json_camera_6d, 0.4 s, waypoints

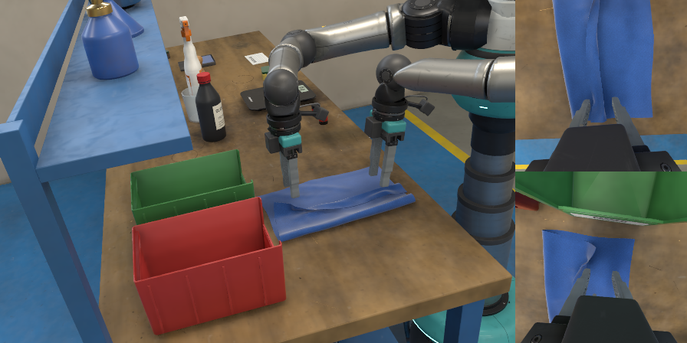R 72 32 1057, 12 85 51, -27 -46 84, 38. L 261 9 1053, -1 88 48, -28 -46 84, 38. Camera 622, -12 -85 -51
{"right": {"position": [0.072, 0.032, 1.057], "rotation": [-0.955, 0.239, -0.177, -0.272, -0.464, 0.843], "gripper": 0.038}, "left": {"position": [0.261, 0.009, 1.053], "rotation": [-0.961, 0.123, -0.247, -0.276, -0.464, 0.842], "gripper": 0.038}}

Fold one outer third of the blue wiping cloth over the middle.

{"right": {"position": [0.050, 0.054, 1.033], "rotation": [-0.955, 0.239, -0.177, -0.273, -0.464, 0.843], "gripper": 0.038}, "left": {"position": [0.282, 0.021, 1.057], "rotation": [-0.962, 0.116, -0.246, -0.271, -0.433, 0.859], "gripper": 0.038}}
